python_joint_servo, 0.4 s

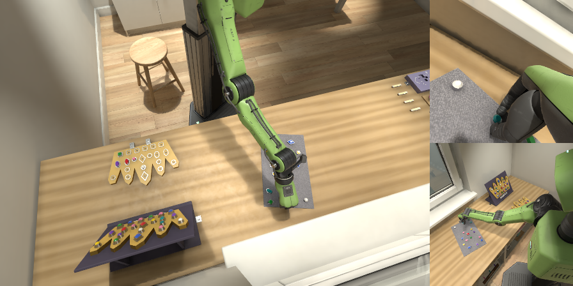R joints 39 16 41 -45 28, 673 -356 19, 5 7 -100, 84 -54 1, 5, tips 15 32 125, 16 62 126, 6 43 74, -10 40 66. Torso joints 726. Base. Camera 579 -661 882, -29 30 -91, 71 71 0
arm.servo_j([0.678, 0.276, 0.718, -0.787, 0.492])
arm.gripper.move(0.005)
arm.move_thumb(0.015, 0.032, 0.125)
arm.move_index(0.016, 0.062, 0.126)
arm.move_middle(0.006, 0.043, 0.074)
arm.move_ring(-0.010, 0.040, 0.066)
torso.move(0.726)
base.move(0.000, 0.000, 0.000)

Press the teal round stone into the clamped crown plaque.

arm.servo_j([0.682, 0.275, 0.708, -0.781, 0.491])
arm.gripper.move(0.001)
arm.move_thumb(0.015, 0.041, 0.122)
arm.move_index(0.016, 0.053, 0.123)
arm.move_middle(0.006, 0.043, 0.072)
arm.move_ring(-0.010, 0.040, 0.064)
